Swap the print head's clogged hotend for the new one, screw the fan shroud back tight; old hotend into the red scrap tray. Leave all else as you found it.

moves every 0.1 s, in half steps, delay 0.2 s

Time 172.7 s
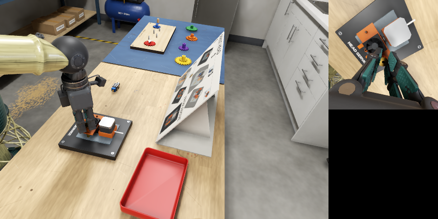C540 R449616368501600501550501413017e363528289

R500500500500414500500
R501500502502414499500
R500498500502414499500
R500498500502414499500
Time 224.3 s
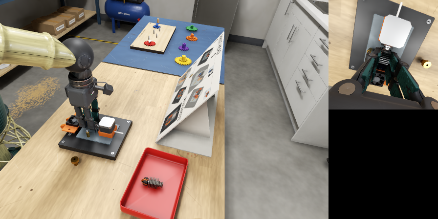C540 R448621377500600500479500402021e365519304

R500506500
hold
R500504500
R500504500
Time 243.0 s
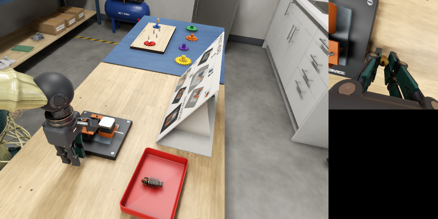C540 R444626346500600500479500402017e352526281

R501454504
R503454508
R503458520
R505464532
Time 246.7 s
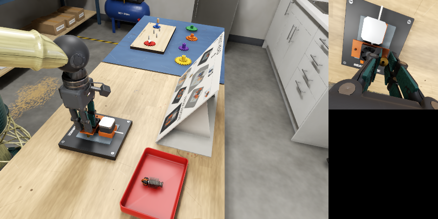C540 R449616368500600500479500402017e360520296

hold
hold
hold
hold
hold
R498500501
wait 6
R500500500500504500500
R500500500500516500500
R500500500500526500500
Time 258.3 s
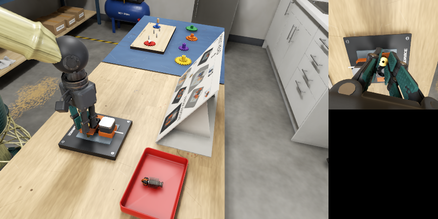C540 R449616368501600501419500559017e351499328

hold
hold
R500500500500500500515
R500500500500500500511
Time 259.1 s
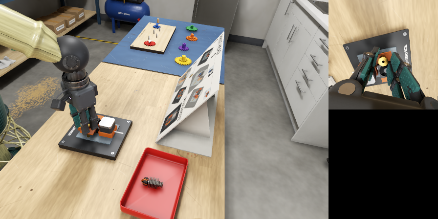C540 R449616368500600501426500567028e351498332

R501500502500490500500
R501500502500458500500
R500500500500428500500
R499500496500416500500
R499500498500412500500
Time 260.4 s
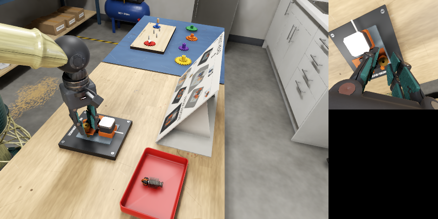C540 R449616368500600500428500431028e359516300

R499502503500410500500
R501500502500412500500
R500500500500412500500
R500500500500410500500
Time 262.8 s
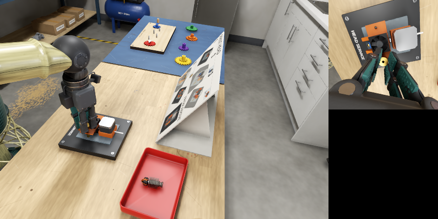C540 R449616368499600500573501432017e367540282

R500500500500576500500
R500500500500578500500
R501500502500578500500
R501500502500578500500
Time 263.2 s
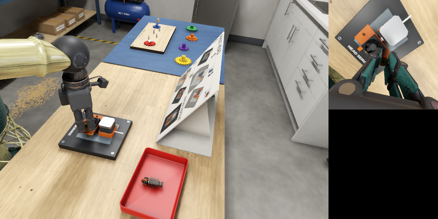C540 R449616368500600501531501405017e365534285

R501500502500578500500
R501500502501578502500
R501500502501578502500
R501500502500576500500
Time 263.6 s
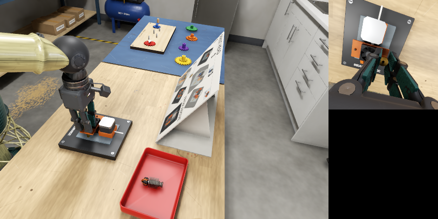C540 R449616368500600501472501404017e362526291

R499500503498576501500
R499500503498578501500
R499500503500578500500
R500500500500576500500
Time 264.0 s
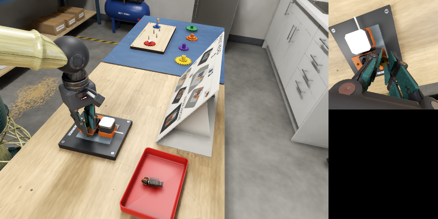C540 R449616368500600501423501437017e359517299

R500500500499576503500
R501500502499578503500
R501500502500578500500
R499500503500578500500
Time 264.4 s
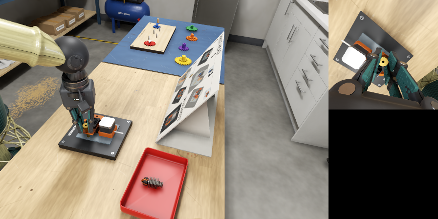C540 R449616368500600501400500491017e356510309

R498500501498578501500
R498500501498576501500
R501500502499564503500
R501498502499534503500
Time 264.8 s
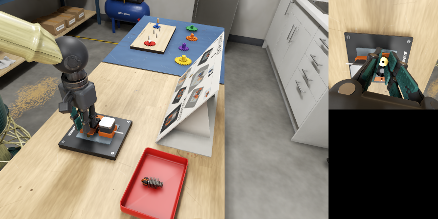C540 R449616368501600501413500549017e353502321

R500498500500510500500
hold
hold
R500500500500500500514
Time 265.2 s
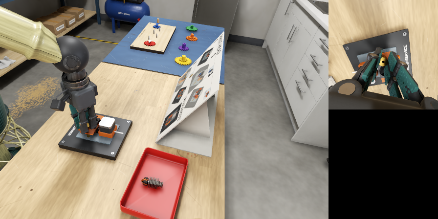C540 R449616368500600501426500568017e351499328

R500500500500500500511
hold
hold
hold
hold
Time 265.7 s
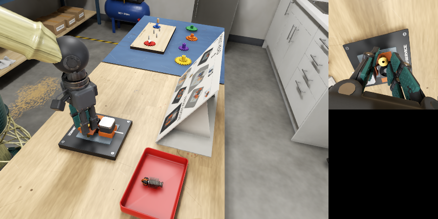C540 R449616368500600501426500568028e351499328

R498500501500486500500
R499500503500454500500
R500500500500426500500
R501500497500412500500
R502500499500410500500
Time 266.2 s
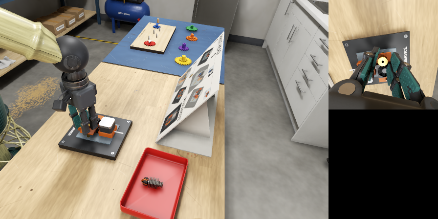C540 R448616369500600501416500555028e352501324

R500500500500412500500
R501500502500412500500
R501500502502410499500
R500500500502410499500
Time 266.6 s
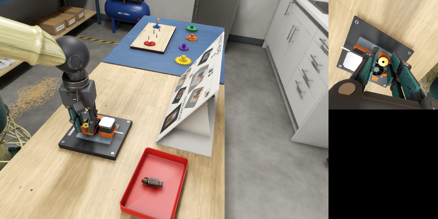C540 R449616368500600501400500490028e356509309

R498500501500410500500
R498500501500412500500
R500500500500412500500
R500500500500410500500
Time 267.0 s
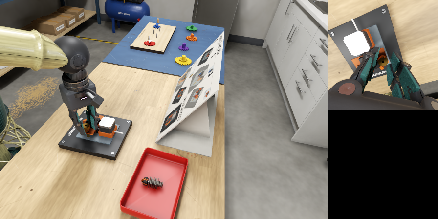C540 R449616368499600501430500429028e360519297

R501500502500410500500
R501500502500410500500
R500502500500412500500
R500502500502412499500
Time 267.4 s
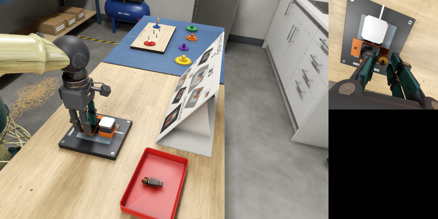C540 R449616368499600500491500400028e363529289

R500500500502410499500
R500500500500416500500
R501500502500450500500
R501500502500484500500
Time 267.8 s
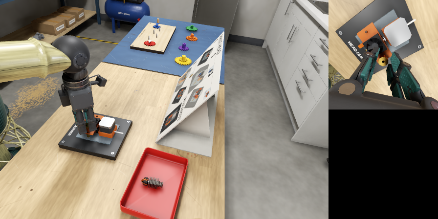C540 R449616368500600500556501417028e367538282

hold
hold
hold
R500500500500500500472
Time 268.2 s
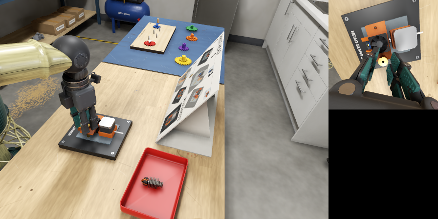C540 R449616368500600500574501432028e368541281

hold
hold
hold
hold
hold
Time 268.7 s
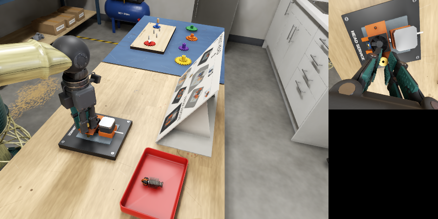C540 R449616368500600500574501432017e368541281

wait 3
R500500500500518500500
R500500500500550500500
R500500500500570500500
R499500503500578500500
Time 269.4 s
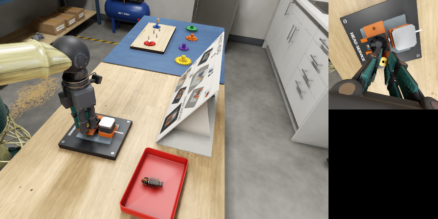C540 R449616368500600500566501425017e367540281

R499500503498578501500
R499500503498576501500
R499500503500578500500
R499500503500578500500
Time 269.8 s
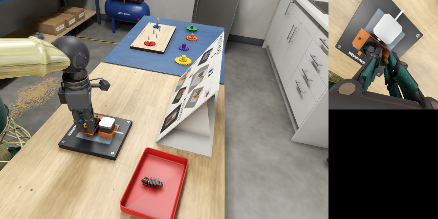C540 R449616368500600501513501401017e365533286

R500500500501576502500
R500500500501576502500
R501500502498578501500
R501500502498578501500
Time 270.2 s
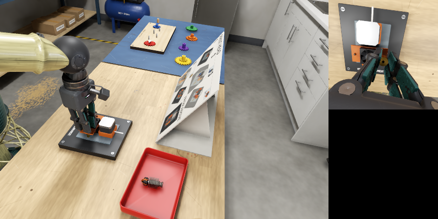C540 R449616368500600501455501411017e362525292

R501500502498578501500
R501500502500578500500
R501500502501576502500
R499500503499576503500
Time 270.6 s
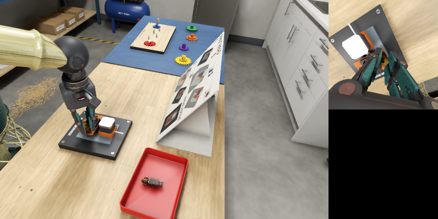C540 R449616368500600501412501452017e359517300

R499500503498578501500
R499500503498578501500
R501500502498576501500
R500500500500576500500
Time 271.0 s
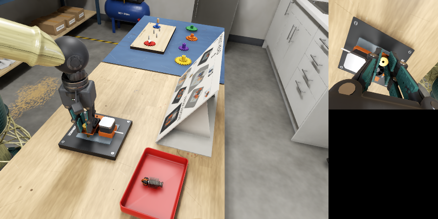C540 R449616368500600501400500510017e355508310

R501500502501578502500
R500500500499560503500
R501500502498528501500
hold
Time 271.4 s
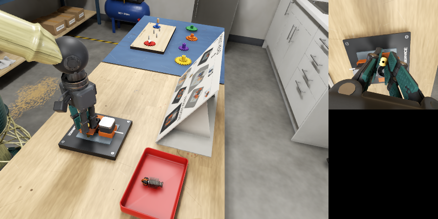C540 R449616368501600501422500563017e352502322

hold
R500500500500498500515
R500500500500498500511
hold
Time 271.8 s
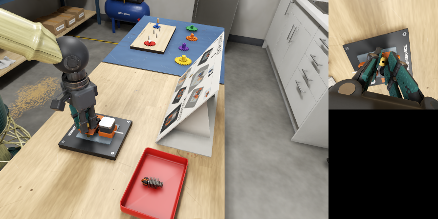C540 R449616368500600501427500568017e352500326

hold
hold
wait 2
R500498500500500500472
hold
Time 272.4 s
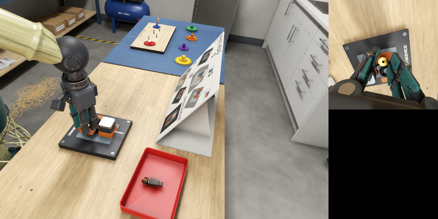C540 R449616368500600501426500567028e352500325

hold
hold
hold
hold
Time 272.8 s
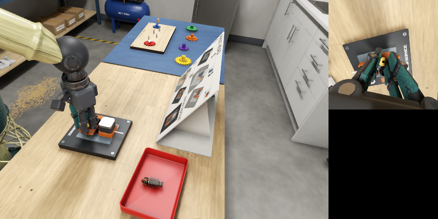C540 R449616368500600501426499567017e352500325

hold
hold
hold
R500500500500500500514
R500500500500500500511
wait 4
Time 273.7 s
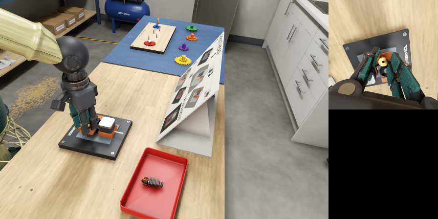C540 R449616368500600501426499567028e352500325

R500500500500480500500
R498500501500442500500
R500500500500418500500
R500500500500412500500
R501500502499410498500
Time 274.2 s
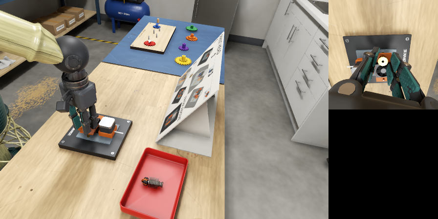C540 R449616368500600501410500543028e353503320

R501500502499410498500
R500500500500412500500
R500500500500412500500
R500502500500410500500
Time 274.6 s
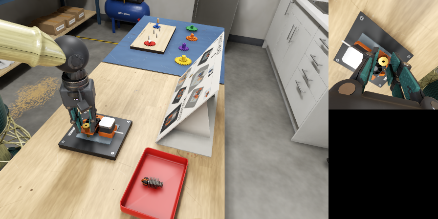C540 R449616368500600500403500476028e357511306

R500500500500410500500
R500500500500410500500
R498500501500410500500
R498500501500412500500
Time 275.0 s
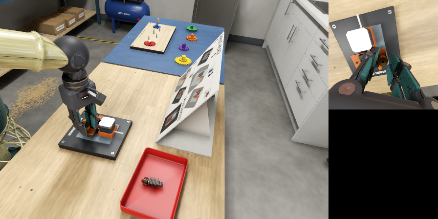C540 R449616368500600500440500420028e360521295

R501500502499412498500
R501502502499410498500
R500502500500410500500
R500500500500410500500
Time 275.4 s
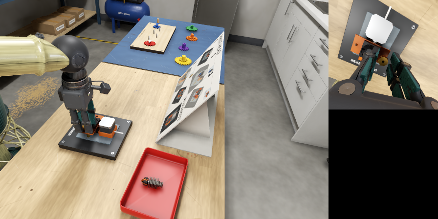C540 R449616368501600500505500400028e364531287

R501500502500412500500
R499500503500426500500
R500500500500460500500
R500500500
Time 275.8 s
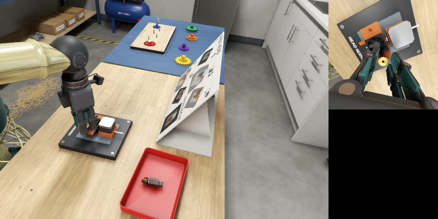C540 R449616368501600501566500425028e367540281

hold
R501500502500500500500
hold
hold
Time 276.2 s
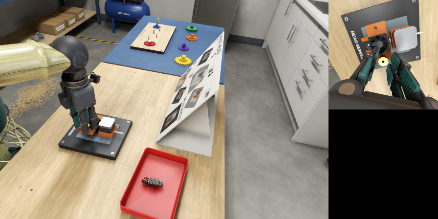C540 R449616368501600501574500433028e368542280

R498500501500500500472
hold
R500500500
hold
hold
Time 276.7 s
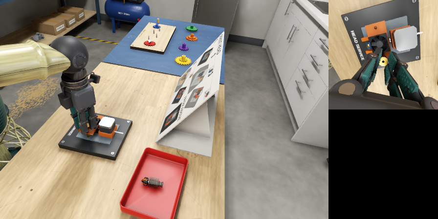C540 R449616368501600501574500433017e367542280

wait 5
R501500502500506500500
R501500502500518500500
R501500502500526500500
R500500500500530500500
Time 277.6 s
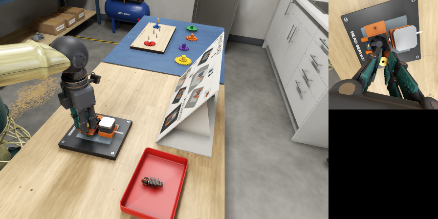C540 R449616368501600501571500430017e367542280

R500500500501530502500
R500500500501530502500
R500500500500530500500
R500500500500530500500
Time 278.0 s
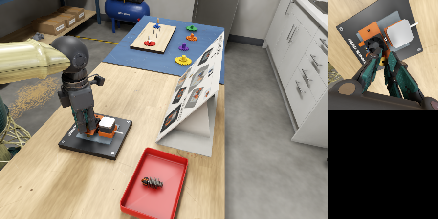C540 R449616368500600501554500416017e367539282

R500500500500530500500
R500500500500530500500
R500500500500530500500
R500500500500530500500
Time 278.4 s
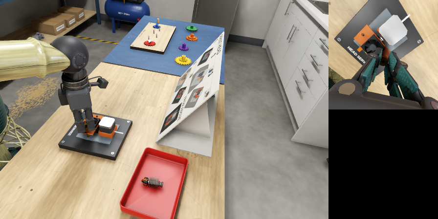C540 R449616368501600500533500406017e366536284

R501500502500530500500
R501500502500530500500
R501500502500530500500
R500500500501530502500
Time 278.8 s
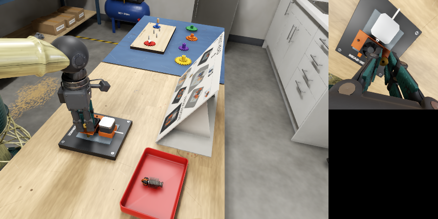C540 R449616368501600500510500401017e364533286

R500500500501530502500
R500500500500530500500
R500500500500524500500
R500500500500512500500
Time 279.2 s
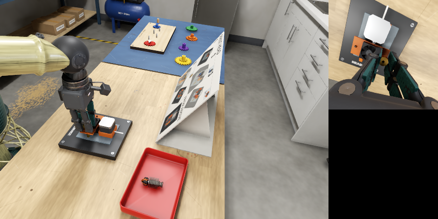C540 R449616368500600500487500401017e363530288

R500500500500504500500
hold
hold
R501500502500512500500
R501500502500540500500
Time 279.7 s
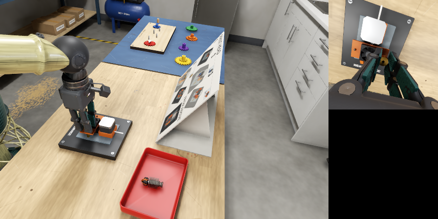C540 R449616368500600500479500402017e363528289

R501500502500562500500
R499500503500572500500
R498500501500572500500
R500500500501572502500
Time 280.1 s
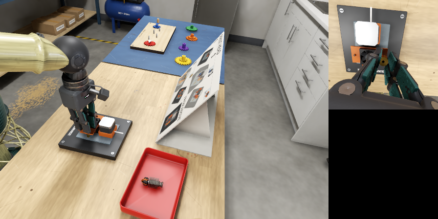C540 R449616368500600500453501412017e362524292

R500500500501572502500
R501500502500572500500
R499500503500572500500
R501500502500572500500
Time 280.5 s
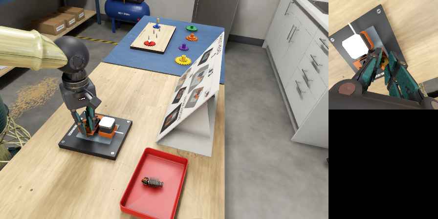C540 R449616368500600501413501450017e359517300

R501500502501572502500
R501500502501572502500
R499500503499572503500
R499500503499572503500
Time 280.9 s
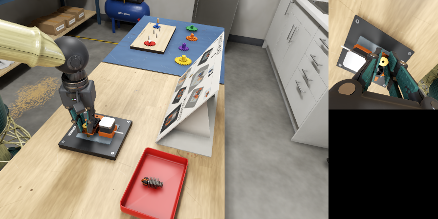C540 R449616368500600501400500504017e356509309

R499500503498572501500
R500500500498560501500
R500500500500532500500
hold
